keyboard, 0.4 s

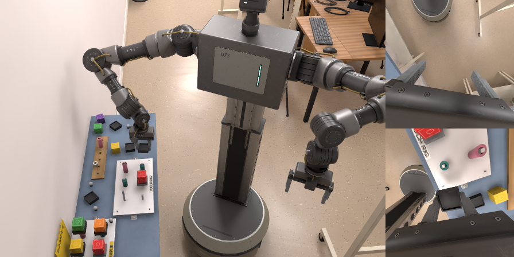R -215 1257 1162, 0 100 0, -100 0 2, 47. L 396 988 709, 0 100 0, 93 0 -38, 110. Base. Camera 1359, 1 70 72, 100 -2 0

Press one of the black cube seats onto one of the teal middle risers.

R> a3 f2 s57 q6 x10
